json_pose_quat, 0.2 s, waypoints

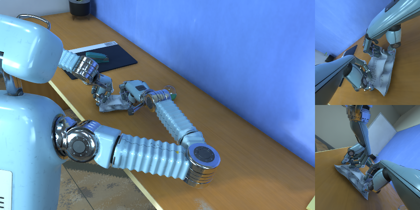R 547 -226 22, 22 16 -96, 78 56 28, 26, tips 17 72 127, 25 113 127, 6 115 127, -11 115 123, -28 118 107. L 538 -121 17, -13 16 -98, -97 19 16, 9, tips 16 -63 127, 25 -96 126, 5 -79 114, -11 -78 110, -23 -80 98. Camera -467 -413 750, 81 5 -58, 13 -99 9
{"right": {"position": [0.547, -0.226, 0.022], "rotation": [0.064, 0.452, 0.881, 0.123], "gripper": 0.026, "thumb": [0.017, 0.072, 0.127], "index": [0.025, 0.113, 0.127], "middle": [0.006, 0.115, 0.127], "ring": [-0.011, 0.115, 0.123], "little": [-0.028, 0.118, 0.107]}, "left": {"position": [0.538, -0.121, 0.017], "rotation": [0.001, 0.630, -0.770, -0.103], "gripper": 0.009, "thumb": [0.016, -0.063, 0.127], "index": [0.025, -0.096, 0.126], "middle": [0.005, -0.079, 0.114], "ring": [-0.011, -0.078, 0.110], "little": [-0.023, -0.080, 0.098]}}

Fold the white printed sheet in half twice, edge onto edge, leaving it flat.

{"right": {"position": [0.547, -0.227, 0.027], "rotation": [0.063, 0.453, 0.881, 0.122], "gripper": 0.040, "thumb": [0.017, 0.063, 0.126], "index": [0.025, 0.122, 0.127], "middle": [0.006, 0.118, 0.127], "ring": [-0.011, 0.119, 0.122], "little": [-0.028, 0.121, 0.107]}, "left": {"position": [0.537, -0.120, 0.012], "rotation": [0.001, 0.629, -0.770, -0.107], "index": [0.025, -0.097, 0.127], "middle": [0.005, -0.080, 0.115], "ring": [-0.011, -0.077, 0.110]}}
